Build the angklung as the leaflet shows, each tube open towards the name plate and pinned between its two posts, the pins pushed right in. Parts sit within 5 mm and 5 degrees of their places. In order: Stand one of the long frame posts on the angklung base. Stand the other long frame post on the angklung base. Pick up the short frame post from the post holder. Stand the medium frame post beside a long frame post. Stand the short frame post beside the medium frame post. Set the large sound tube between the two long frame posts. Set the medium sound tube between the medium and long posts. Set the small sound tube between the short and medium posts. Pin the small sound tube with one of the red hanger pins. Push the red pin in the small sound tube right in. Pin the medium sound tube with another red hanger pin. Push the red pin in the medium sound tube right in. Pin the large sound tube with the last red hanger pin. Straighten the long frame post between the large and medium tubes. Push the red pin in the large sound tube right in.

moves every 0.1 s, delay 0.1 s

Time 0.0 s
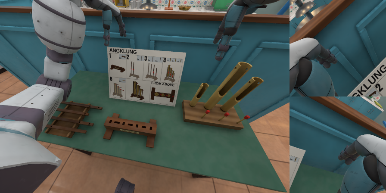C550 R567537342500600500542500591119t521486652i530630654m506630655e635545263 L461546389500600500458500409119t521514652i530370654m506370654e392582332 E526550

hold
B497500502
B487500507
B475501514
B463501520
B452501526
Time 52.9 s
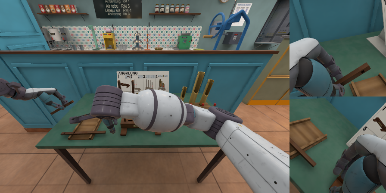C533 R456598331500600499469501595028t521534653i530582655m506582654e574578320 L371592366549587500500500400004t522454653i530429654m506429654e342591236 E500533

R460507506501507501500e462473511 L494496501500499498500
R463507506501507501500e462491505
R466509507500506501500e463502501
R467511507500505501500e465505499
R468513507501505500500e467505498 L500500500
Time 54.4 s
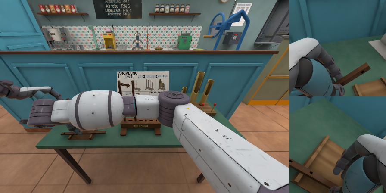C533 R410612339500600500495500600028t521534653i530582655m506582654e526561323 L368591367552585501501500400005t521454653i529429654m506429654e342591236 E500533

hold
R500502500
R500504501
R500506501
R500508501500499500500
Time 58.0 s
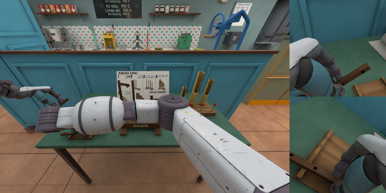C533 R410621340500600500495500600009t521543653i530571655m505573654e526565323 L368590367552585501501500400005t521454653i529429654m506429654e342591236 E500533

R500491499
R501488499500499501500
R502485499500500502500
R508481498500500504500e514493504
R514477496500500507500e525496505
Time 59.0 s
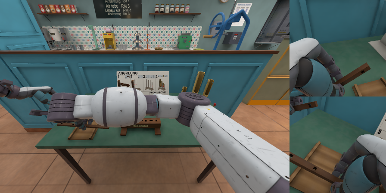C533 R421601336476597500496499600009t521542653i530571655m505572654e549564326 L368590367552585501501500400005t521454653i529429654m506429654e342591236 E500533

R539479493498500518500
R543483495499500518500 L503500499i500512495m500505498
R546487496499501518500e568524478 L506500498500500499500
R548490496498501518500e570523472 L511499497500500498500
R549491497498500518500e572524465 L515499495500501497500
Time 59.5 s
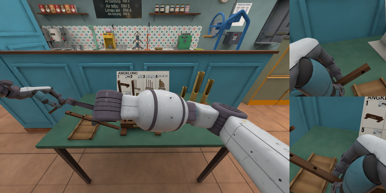C533 R442588333445583499497500600009t521543653i530571655m505572654e583574319 L369590366553585501502500400005t521455653i530430654m505429654e343591236 E500533

R549491497499500518500e570523459 L522499492499501496500
R548491497499501518500e566521454 L527499490499500495500
R548492498499501518500e564518449 L530498490500500494500
R548493500499500519500e561514444 L530499491500500494500
R545496502499500519500e556511443 L531499492500500494500
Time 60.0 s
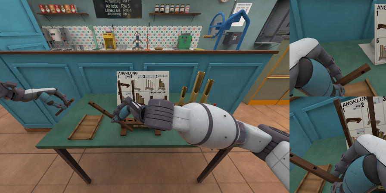C533 R467582332421561498499501600009t521543653i530571655m505572654e620586297 L381589362560580501501500400005t521455653i530430654m505429654e344596233 E500533

R543498505499501519500e549508443 L531498491500500494500
R542499506499501519500 L530499490499501493500
R542498507499500518500 L530498491499501493500
R538498510499500517500 L530498490500500494500
R533498514499501516500 L530499489500500494500
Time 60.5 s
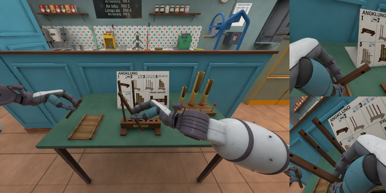C533 R489579334405532498499502600009t521543653i530571655m505572654e645589268 L399588357568573501501500400005t521455653i530430654m505429654e347602230 E500533

R526501519499501514500 L529499488500501493500
R520503524499501513500 L529498489500501493500
R515504528499501511500 L530498490500500494500
R513504529499501508500 L531498491499500494500
R509505526500500506500 L531498491500500493500
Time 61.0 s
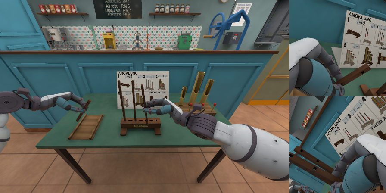C533 R502578345400508499499504600009t521543653i530571655m505572654e651591257 L415587351576565501501500400005t521455653i530430654m505429654e351609227 E500533

R505506521500500505500 L530499490500500493500
R500508515 L528499489500500494500e512516497
R498507511 L527499490500501495500
R497507508 L523499492500501495500
R497507506500501500500 L517499494500500496500
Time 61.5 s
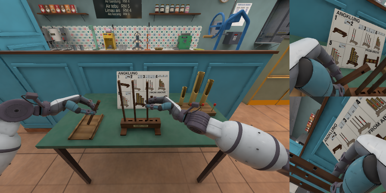C533 R504581355400501498499504600009t521543653i530571655m505572654e649591260 L432585346583556501501500400005t521455653i530430654m505429654e357617226 E500533

R497505504 L511499496500500497500
R498503502 L507500497
R499501501 L503500499
L501500500
hold
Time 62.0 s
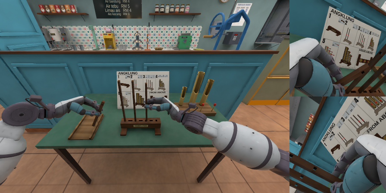C533 R503583357400501499499504600009t521543653i530571655m505572654e647593261 L438585344585552501501500400005t521455653i530430654m505429654e359619225 E500533

hold
hold
R501501500500501501500
hold
R500502500501501502500
hold
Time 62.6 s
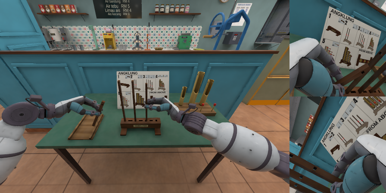C533 R503583357400500500500504600009t521543653i530571655m505572654e646595260 L438585344585552501501500400005t521455653i530430654m505429654e359619226 E500533

R500502500500501501500
hold
hold
hold
hold
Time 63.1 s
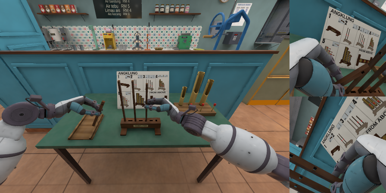C533 R503584357400498501501503600009t521543653i530571655m505572654e645599259 L438585344585552501501500400005t521455653i530430654m505429654e359619226 E500533

R499500500
R498500500
R498501500
R500502500
R501502501
R501502500
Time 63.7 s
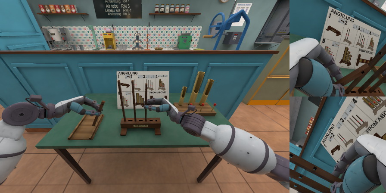C533 R503584357400498501501503600009t521543653i530571655m505572654e644599259 L438585344585552501501500400005t521455653i530430654m505429654e359619226 E500533

R500503500
R500500501
R500500501
hold
hold
hold
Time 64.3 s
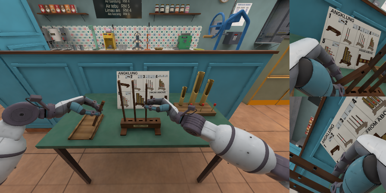C533 R503584357400498501501503600009t521543653i530571655m505572654e644599259 L438585344585552501501500400005t521455653i530430654m505429654e359619226 E500533

hold
R500500499
hold
R500499499
hold
R500501500
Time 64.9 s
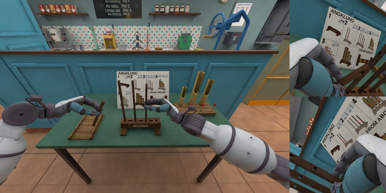C533 R503584357400498501501503600009t521543653i530571655m505572654e644599259 L438585344585552501501500400005t521455653i530430654m505429654e359619226 E500533

R500502499
hold
R500502499
R501503500
R501503500
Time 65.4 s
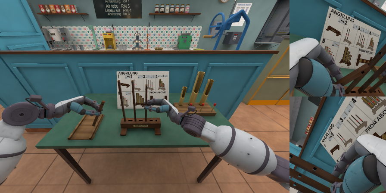C533 R503585357400498501501503600009t521542653i530571655m505573654e644600258 L438585344585552501501500400005t521455653i530430654m505429654e359619226 E500533

R500503500
R499504500
R500504500
R500502499
hold
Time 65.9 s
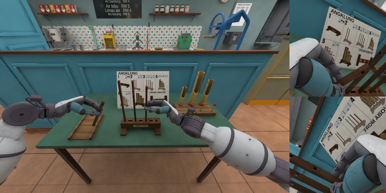C533 R503587357400498501501503600009t521542653i530571655m505573654e644601258 L438585344585552501501500400005t521455653i530430654m505429654e359619226 E500533

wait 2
R500501501
R500503501
R500505501
R499506501
R499506501
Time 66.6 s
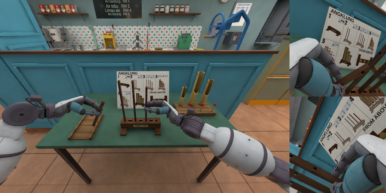C533 R503588357400498501501503600009t521542653i530571655m505573654e644601258 L438585344585552501501500400005t521455653i530430654m505429654e359619226 E500533

R500506501
R501506501
R500506501
R499505500
R499505500
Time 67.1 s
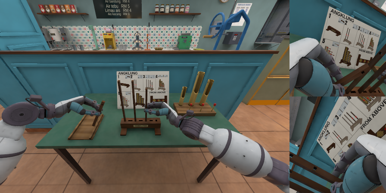C533 R503591357400498501501503600009t521542653i530571655m505572654e643602258 L438585344585552501501500400005t521455653i530430654m505429654e359619226 E500533

R500505500
R500504500
R500502500
R500502500
hold
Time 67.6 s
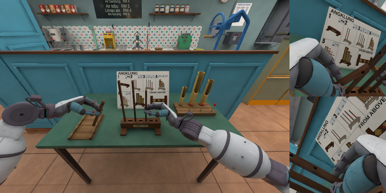C533 R503593357400498501501503600009t521542653i530571655m505572654e643603257 L438585344585552501501500400005t521455653i530430654m505429654e359619226 E500533

R500502500
Rt501517494i499487495m501495498
hold
hold
R500500500
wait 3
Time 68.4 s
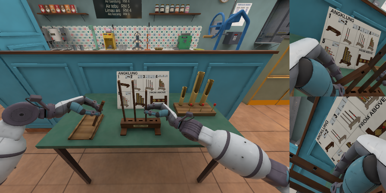C533 R503593357400498501501503600009t521542653i529571655m506572654e643603257 L438585344585552501501500400005t521455653i530430654m505429654e359619226 E500533

R500500500
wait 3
Rt501513496i500490497m500496499
Rt500504499i500497499m500499500
Rt500499500i500501500m500501500
hold
Rt500499500i500501500m500501500
Rm500501500
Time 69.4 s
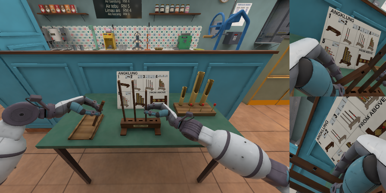C533 R503593357400498501501503600013t521540653i529573655m506574654e643603257 L438585344585552501501500400005t521455653i530430654m505429654e359619226 E500533

Rt500497500i500503500m500503500
Rt500493500i500509499m500507500
hold
Rt501497500
Ri501502500
hold
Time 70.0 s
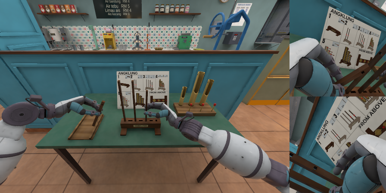C533 R503594357400498501501503600027t521534653i529582654m506581654e643603257 L438585344585552501501500400005t521455653i530430654m505429654e359619226 E500533

hold
hold
Le496496499
Le486485495
Le479475493
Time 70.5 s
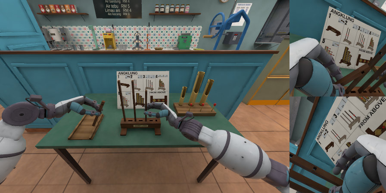C533 R503593357400498501501503600027t521534653i530582654m506581654e643603257 L438585344585552501501500400005t521455653i530430654m505429654e358619225 E500533

Le477471492
Le477471493
Le478470494
Le480469494
Le482468495
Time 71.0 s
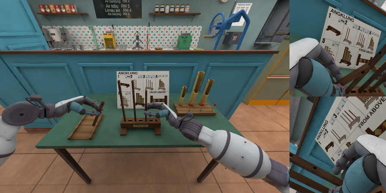C533 R503593357400498501501503600027t521534653i530582654m506581654e643603257 L438585344585553501501500400005t521455653i530430654m505429654e346603222 E500533

Le483468496
Le484468497
Le485468498
Le486467498
Lt502483494i500510496m501506498e488468499
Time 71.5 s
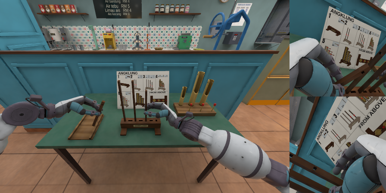C533 R503593357400498501501503600027t521534653i530582654m506581654e643603257 L438585344585552501501500400005t521455653i530430654m505429654e337586220 E500533

Le490470500
Le491471500
Le492472500
Le494475501
Le495476502
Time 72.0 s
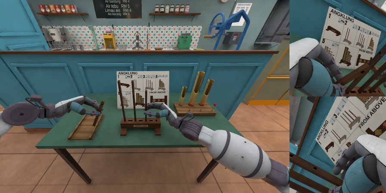C533 R503593357400498501501503600027t521534653i530582654m506581654e643603257 L438585344585552501501500400005t521454653i530429654m506429655e332570220 E500533

Le496479502
Le497482502
Le497483501
Le498486501
Le499489502
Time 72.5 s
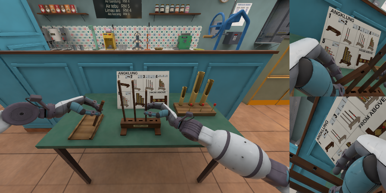C533 R503593357400498501501503600027t521534653i530582654m506581654e643603257 L438585344585552501501500400005t521454653i530429654m506429655e330559221 E500533

Le499489502
hold
Le499491501
hold
Le499493500
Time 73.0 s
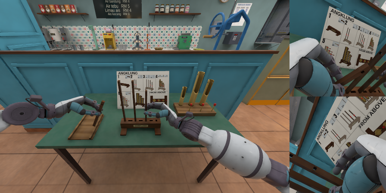C533 R503593357400498501501503600027t521534653i530582654m506581654e643603257 L438585344585552501501500400005t521454653i530429654m506429655e329554221 E500533

Le499493500
hold
Le499494500
hold
Le499494500
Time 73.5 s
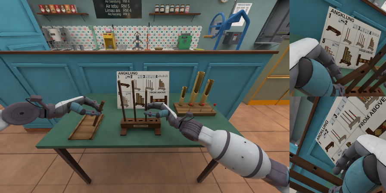C533 R503594357400498501501503600027t521534653i530582654m506581654e643603257 L438585344585552501501500400005t521454653i530429654m506429655e329550222 E500533

hold
hold
Re498504499
hold
Re496508496
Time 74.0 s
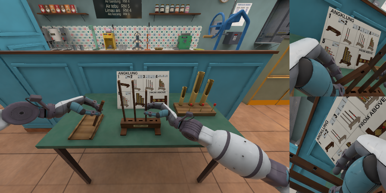C533 R503593357400498501501503600027t521534653i530582654m506581654e643604257 L438585344585552501501500400005t521454653i530429654m506429655e329549222 E500533

Re495510495
Re494511495
Re494512494
Re492514494
Re491516493
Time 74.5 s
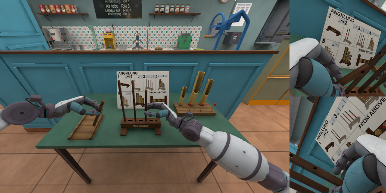C533 R503593357400498501501503600027t521534653i530582654m506581654e640610254 L438585344585552501501500400005t521454653i530429654m506429655e329549222 E500533

Re488519491
Re485522490
Re482526488
Re478529487
Re477527487 L501500500
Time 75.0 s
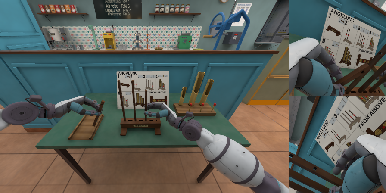C533 R503593357400498501501503600027t521534653i530582654m506581654e634619249 L438585344585552501501500400005t521454653i530429654m506429655e329549222 E500533

R502501500e487515491 L504500499500500498500
R505502500e500502495 L509500497500499495500
R509501500e509494497 L516500495500498492500t502484494i499511496m500507496
R513499500e513490497 L524500494501498488500e501505505
R518497500500500499500 L531500492501498485500
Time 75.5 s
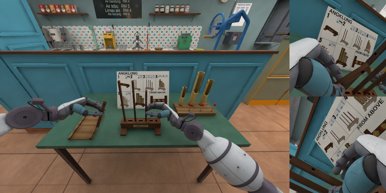C533 R506594357400498501501503600027t521535653i530582654m506581654e630625245 L443585343590544502503500400004t522454653i530429654m506429654e329550222 E500533

R523496500500500497500 L536500490501498483500
R528494500500499495500 L538501487501497482500
R532492499500499492500 L538499487501497482500
R537489499501499488500e528469493 L537498489501496484500
R540487499501499486500e528466492 L536499491501494486500e509523521
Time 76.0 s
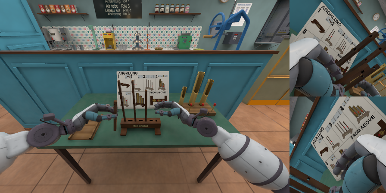C533 R520591357400508501501503600027t521535653i530582654m506581654e642614243 L463583337599514508508501400004t522455653i530429654m506430654e331560227 E500533

R542487500501499485500 L535497494501491489500
R542487501500499484500 L533499496500489492500
R542486501500499484500 L533498498501486496500
R541486501501499485500 L534500498500483499500
R541486500501499485500 L535501498499482500500
